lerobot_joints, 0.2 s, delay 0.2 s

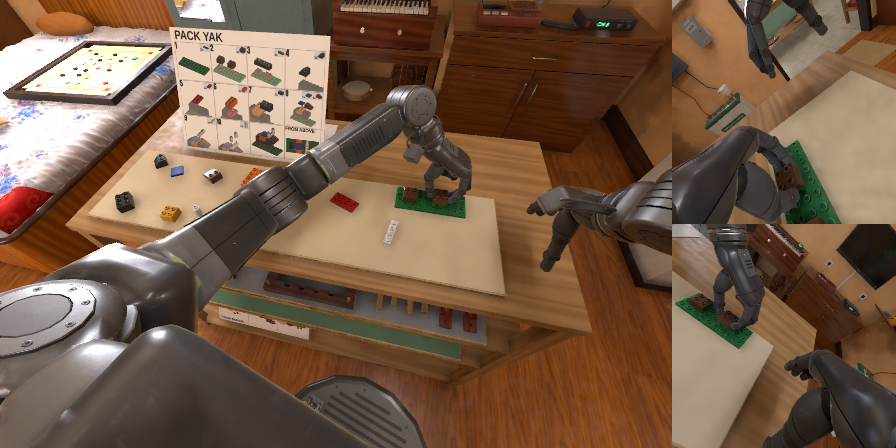R joints 99 47 -100 115 -123 63 -116, 501 -139 111, 0 0 -100, 97 24 0, 96, tips 15 -12 123, 21 106 124, 4 106 125, -13 107 122, -28 104 102. L joints 63 14 -44 64 72 -79 -44, 584 41 45, -2 -1 -100, -24 97 -1, 26, tips 15 -26 124, 24 -67 125, 6 -67 125, -10 -43 56, -22 -42 51. Torso joints 253. Base. Head 28 50. Camera 98 35 533, 51 30 -81, 47 -88 -4
{"right_j1.pos": 99.0, "right_j2.pos": 46.8, "right_j3.pos": -100.2, "right_j4.pos": 115.1, "right_j5.pos": -123.4, "right_j6.pos": 62.9, "right_j7.pos": -115.7, "right_grip.pos": 100, "right_thumb_x.pos": 15.0, "right_thumb_y.pos": -12.0, "right_thumb_z.pos": 123.1, "right_index_x.pos": 21.1, "right_index_y.pos": 105.7, "right_index_z.pos": 124.2, "right_middle_x.pos": 4.0, "right_middle_y.pos": 106.2, "right_middle_z.pos": 125.3, "right_ring_x.pos": -12.5, "right_ring_y.pos": 106.7, "right_ring_z.pos": 121.6, "right_little_x.pos": -28.1, "right_little_y.pos": 104.4, "right_little_z.pos": 102.2, "left_j1.pos": 63.2, "left_j2.pos": 13.9, "left_j3.pos": -43.6, "left_j4.pos": 63.7, "left_j5.pos": 71.7, "left_j6.pos": -78.6, "left_j7.pos": -44.3, "left_grip.pos": 27, "left_thumb_x.pos": 14.8, "left_thumb_y.pos": -26.1, "left_thumb_z.pos": 124.1, "left_index_x.pos": 23.7, "left_index_y.pos": -66.7, "left_index_z.pos": 125.3, "left_middle_x.pos": 6.4, "left_middle_y.pos": -67.0, "left_middle_z.pos": 125.3, "left_ring_x.pos": -10.0, "left_ring_y.pos": -43.1, "left_ring_z.pos": 55.8, "left_little_x.pos": -21.9, "left_little_y.pos": -41.7, "left_little_z.pos": 50.8, "t1.pos": 253.0, "forward.pos": 0.0, "left.pos": 0.0, "turn_left.pos": 0.0, "pan.pos": 27.9, "tilt.pos": 49.9}

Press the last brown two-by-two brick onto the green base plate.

{"right_j1.pos": 99.0, "right_j2.pos": 46.8, "right_j3.pos": -100.2, "right_j4.pos": 115.1, "right_j5.pos": -123.4, "right_j6.pos": 62.9, "right_j7.pos": -115.7, "right_grip.pos": 100, "right_thumb_x.pos": 14.9, "right_thumb_y.pos": -11.9, "right_thumb_z.pos": 123.1, "right_index_x.pos": 21.1, "right_index_y.pos": 105.6, "right_index_z.pos": 124.3, "right_middle_x.pos": 3.9, "right_middle_y.pos": 106.2, "right_middle_z.pos": 125.3, "right_ring_x.pos": -12.6, "right_ring_y.pos": 106.7, "right_ring_z.pos": 121.6, "right_little_x.pos": -28.2, "right_little_y.pos": 104.3, "right_little_z.pos": 102.2, "left_j1.pos": 62.9, "left_j2.pos": 14.3, "left_j3.pos": -43.6, "left_j4.pos": 64.3, "left_j5.pos": 71.7, "left_j6.pos": -78.7, "left_j7.pos": -44.1, "left_grip.pos": 11, "left_thumb_x.pos": 17.2, "left_thumb_y.pos": -53.3, "left_thumb_z.pos": 115.0, "left_index_x.pos": 22.0, "left_index_y.pos": -52.9, "left_index_z.pos": 121.1, "left_middle_x.pos": 5.8, "left_middle_y.pos": -54.4, "left_middle_z.pos": 120.1, "left_ring_x.pos": -10.1, "left_ring_y.pos": -43.3, "left_ring_z.pos": 55.7, "left_little_x.pos": -21.4, "left_little_y.pos": -41.3, "left_little_z.pos": 51.1, "t1.pos": 253.0, "forward.pos": 0.1, "left.pos": 0.0, "turn_left.pos": 0.0, "pan.pos": 27.9, "tilt.pos": 49.9}
